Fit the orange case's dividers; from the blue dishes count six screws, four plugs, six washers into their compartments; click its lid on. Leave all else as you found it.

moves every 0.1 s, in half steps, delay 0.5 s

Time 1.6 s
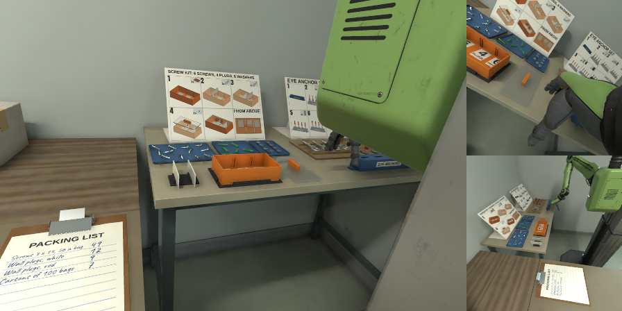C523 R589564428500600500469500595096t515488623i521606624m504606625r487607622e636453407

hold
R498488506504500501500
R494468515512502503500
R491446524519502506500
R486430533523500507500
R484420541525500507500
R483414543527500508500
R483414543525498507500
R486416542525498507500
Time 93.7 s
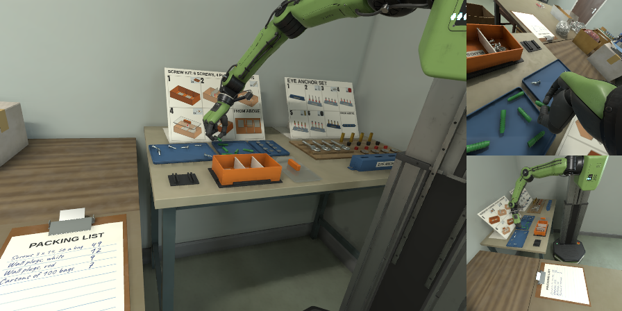C523 R489580477510599512427516434000t518537606i519555608m506544564r490543557e540472470

R495494489533518520500
R512494488531520519500
R529492486527522516500
R545490483525524515500
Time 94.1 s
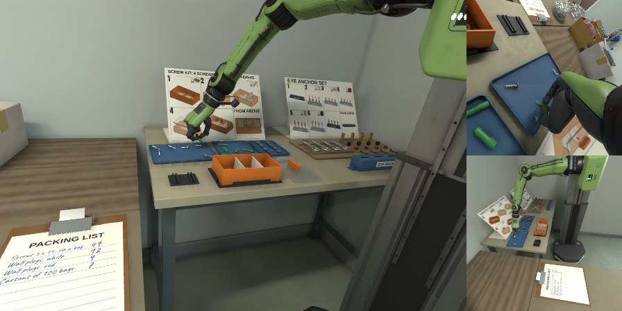C523 R475580475499592538419521446000t518537606i519555608m506544563r490543556e534468467

R564486481521528512500
R586486480518530511500e520510510
R599486476513532509500e545524521
R605488473508534507500
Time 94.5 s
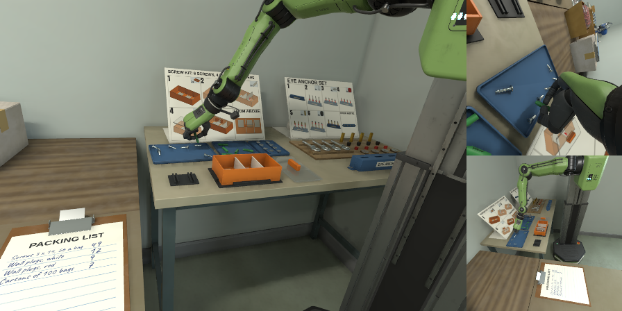C523 R477578474495581559409521463000t518537606i519555608m506544563r490543556e534468466

R605488471502536508500
R604490467495538509500
R588490461490540511500
R566490456483542517500
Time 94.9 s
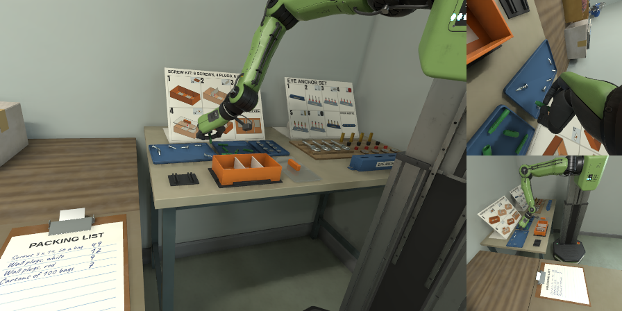C523 R493575469502573569402516486000t518537606i519555608m506544563r490543556e539471469

R542492452480542523500
R522494452475542527500
R510496451473540528500
R507498448472538526500t500506497i501493496m500501499
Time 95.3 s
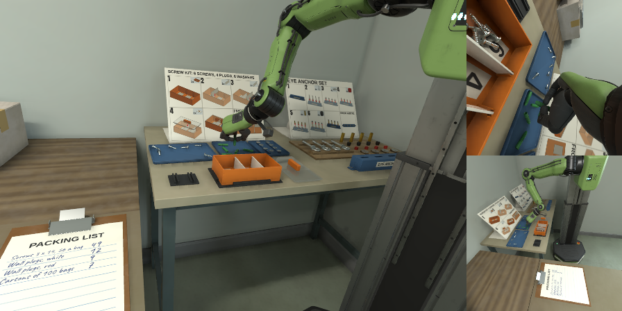C523 R515572462515575564401509512000t518537606i519555608m506544563r490543556e551478473

R507500444470536525500
R509504443466534522500
R511514442465532519500
R510530445463528515500
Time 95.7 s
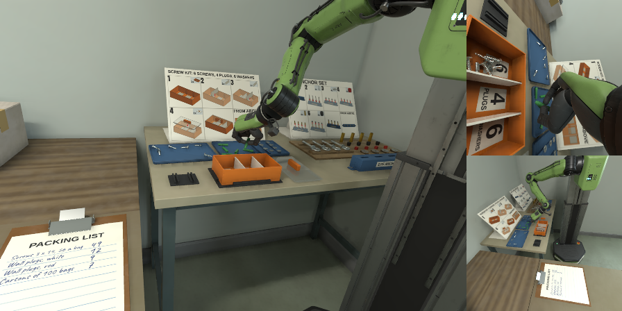C523 R521571452517586547407498538000t518537606i519555608m506544563r490543556e559485474

R507540457467518509500
R506542480479508503500
R502532495489502501500
hold
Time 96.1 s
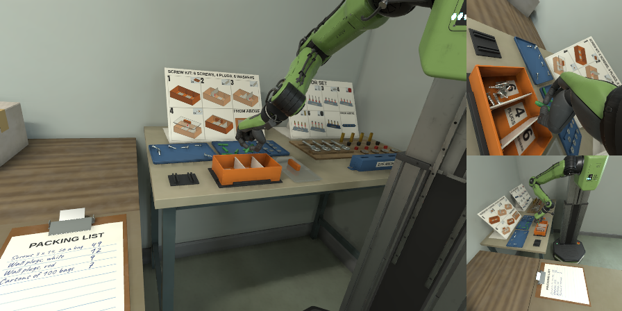C523 R522573439511597522421494562000t518537606i519555608m506545562r490543556e567493472

hold
R502500499
hold
hold
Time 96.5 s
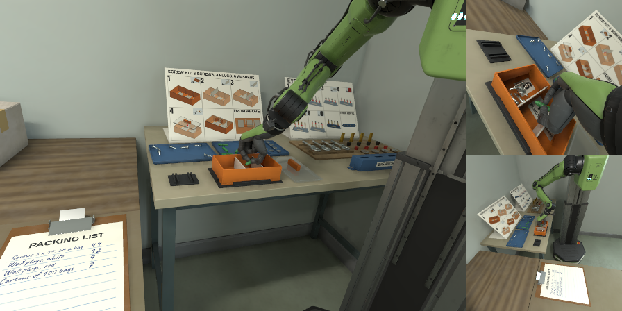C523 R524581431507600502429503571000t518537606i519555608m506545562r490543556e575502469

R500498500t500504498i501495497
Rt500501499i500498499
R499496498502500499500t500499500i500501500
R497492499t500498500i500502500
R491480500505500502500t500496501i499504500
R479468503511500504500t500495500i499507500m500500501r500500501
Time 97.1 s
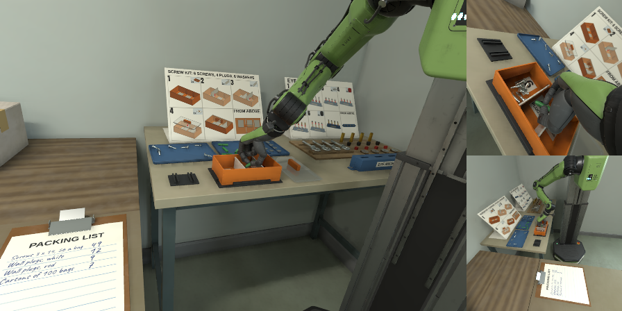C523 R524582431507600501429504570000t518537606i519555608m506545562r490543556e576502469

R446466507515508508500t500495501i499508500m500499505r500499505
R415470511518518511500t500497500m500498507r500497506
R397480515518530509500m500498507r500497507
R391488518515536504500m500500506r500499505
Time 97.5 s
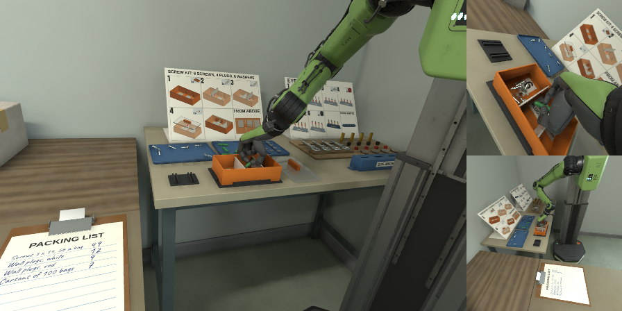C523 R523580431507600502429503570001t518535606i519556608m506545562r490543556e576502469

R389494517512542497500m500500505r500500504
R387498517507544492500
R387504517501544488500
R391508518497540488500
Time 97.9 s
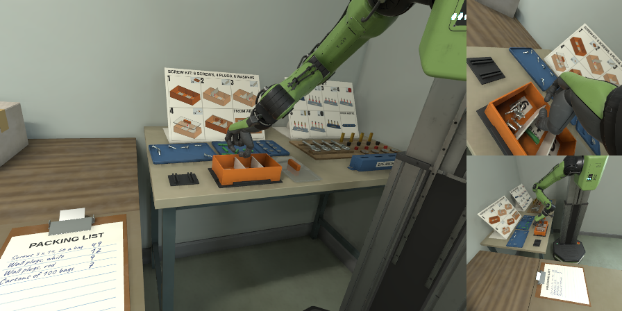C523 R507574434501599514438490578009t518530607i517565608m506543569r490540562e568511462

R418516514492528493500
R448522511492516497500
R477518508
R493506503
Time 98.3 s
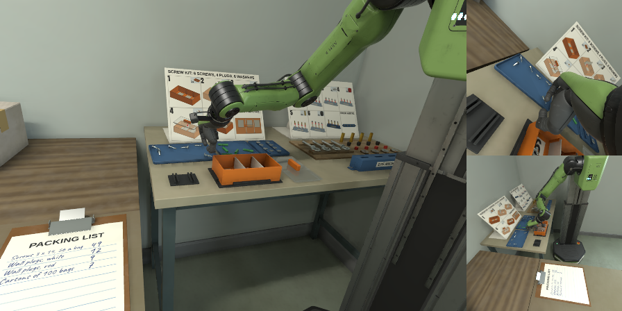C523 R484574437512598517465488593009t518530607i517565608m506543574r490540566e550524444

hold
hold
hold
B500500495
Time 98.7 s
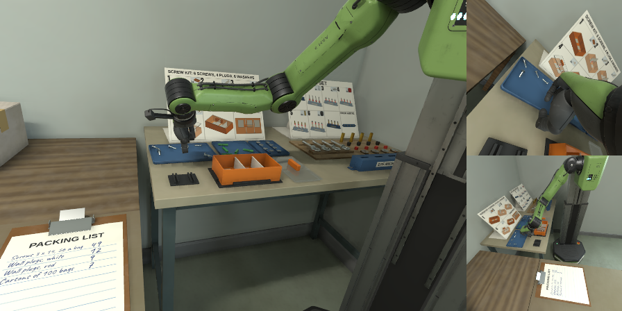C523 R472577438519598510478494597009t518530607i517565608m506543574r490540566e538525434

B500500485
B500500473
R501500502 B500500462
B500500452
R501500502 B500500443
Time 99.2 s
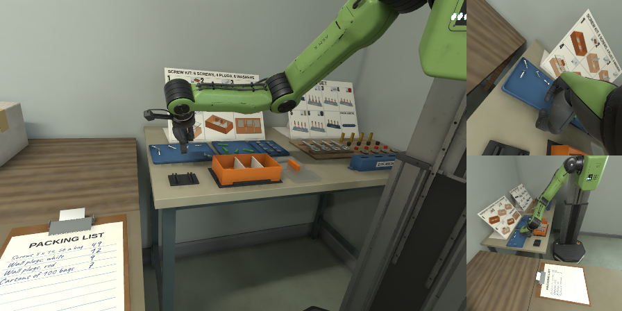C523 R471577439518598510478494597009t518530607i517565608m506543574r490540566e538525434

B500500436
B500500430
B500500424
R503500500 B500500420
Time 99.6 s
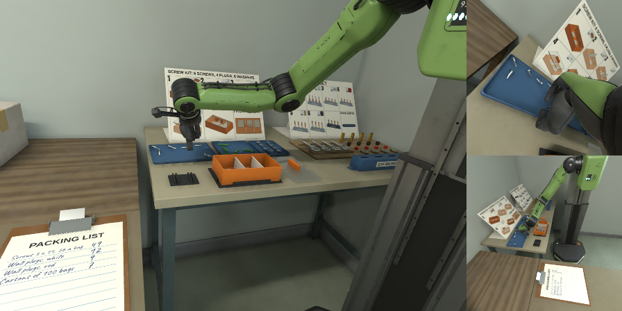C523 R477577448519598509485494599009t518530607i517565608m506543574r490540566e543525439

B500500419
B500500418
B500500419
B499500422
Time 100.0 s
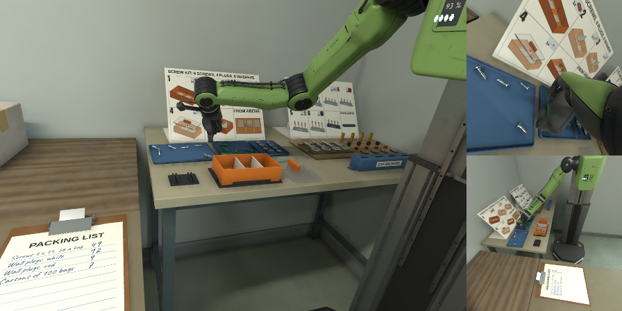C523 R494577472520598506503494600009t518530607i517565608m506543574r490540566e557525450

B499500426
B500500431
B500500438
R498500499 B500500447
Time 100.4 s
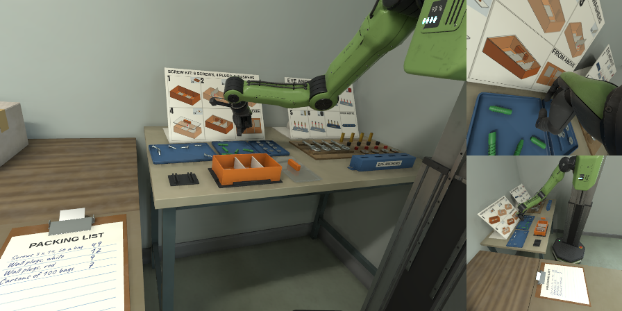C523 R523578497521598501526494596009t518530607i517565608m506543574r490540566e579525461

B500500457
R498498499 B500500466
B500500477
B500500488
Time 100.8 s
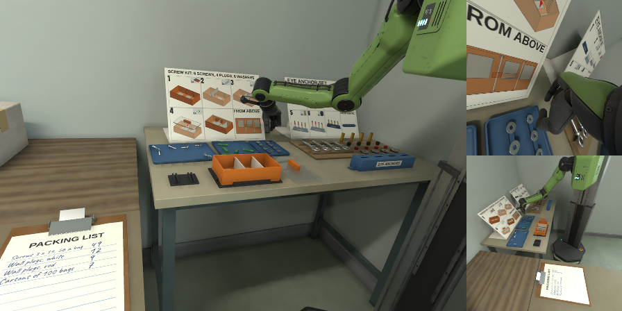C523 R557578515520598496549494587009t518530607i517565608m506543574r490540566e605525467

R498500499 B499500501
B495500515
B491500531
R501498498 B487499545
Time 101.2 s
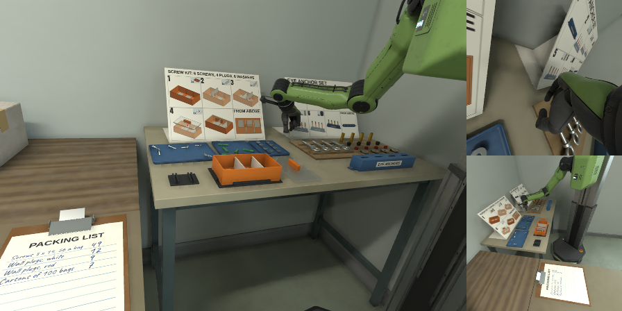C523 R574578521520598493558494581009t518530607i517565608m506543574r490540566e614525468

R499496496500500500500 B484499557
R499498497 B481499566
B479498571
R500500500 B478498574
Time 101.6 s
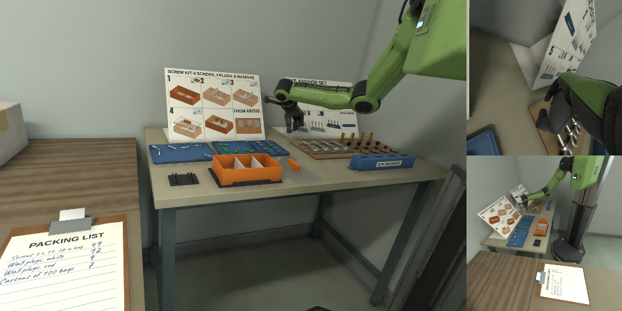C523 R575578521520598493559494581009t518530607i517565608m506543574r490540566e615525467

B478498573
B480499568
B482499562
B485499552
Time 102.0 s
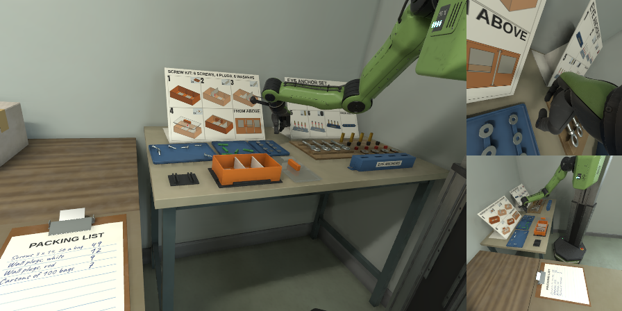C523 R554577509520598497543494590009t518530607i517565608m506543574r490540566e602525463

B488499541
R500500500 B492499526
R501500501 B497500511
hold
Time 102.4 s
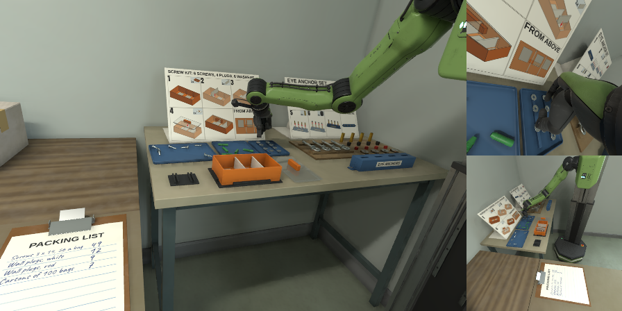C523 R536577493521598501525494597009t518530607i517565608m506543574r490540566e593525458

R499502501
hold
hold
hold
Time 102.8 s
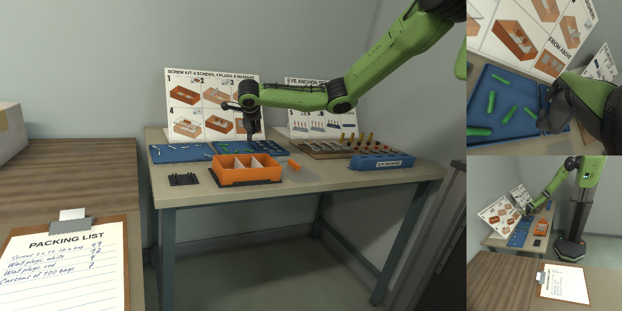C523 R526577480520598503512494599009t518530607i517565608m506543574r490540566e587525453

R503496500
R503494500501498499500
hold
R503498500
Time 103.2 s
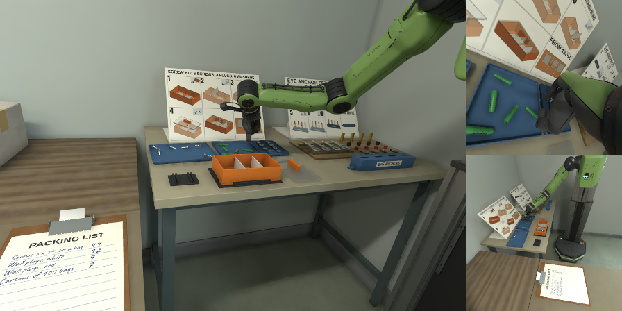C523 R526578481521598503513494599009t518530607i517565608m506543574r490540566e587525453

hold
R500500500
hold
hold
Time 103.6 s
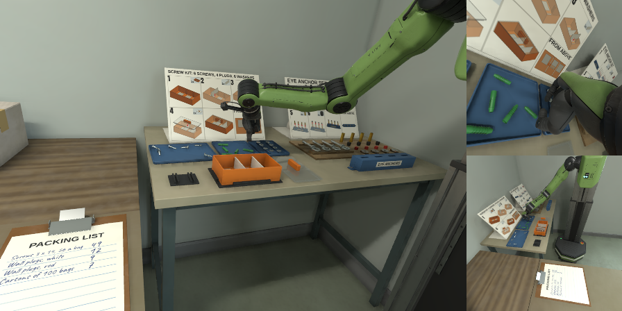C523 R527577481521598504512494599009t518530607i517565608m506543574r490540566e587525454

hold
R500524500500502506500
R501550501499504510500
R503558500497502511500
R501550499497502511500
R501536499
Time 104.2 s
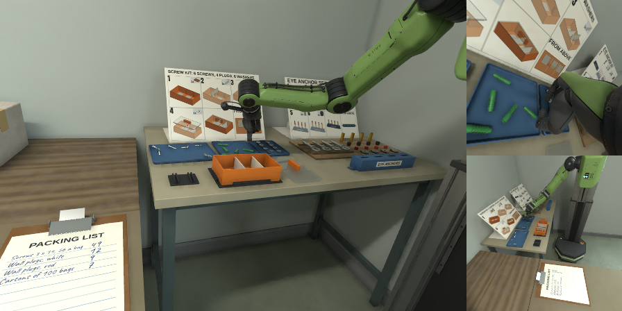C523 R527577481521598504512493599009t518530607i517565608m506543574r490540566e587525454

R501522499499500504500
R500512500
hold
hold
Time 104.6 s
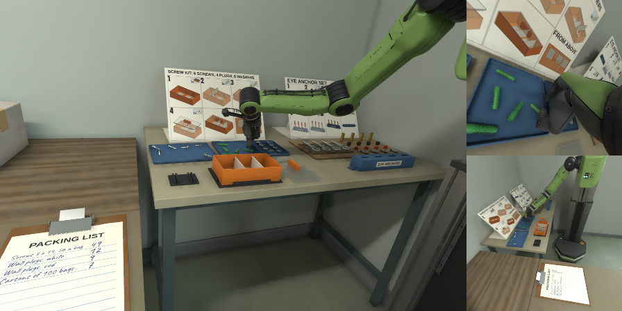C523 R527586481515599502514496599009t518530607i517565608m506543574r490540566e589527452

R500502500500500500500t500504500i501496500
Rt500505500i501495500
hold
R500500500i500495500
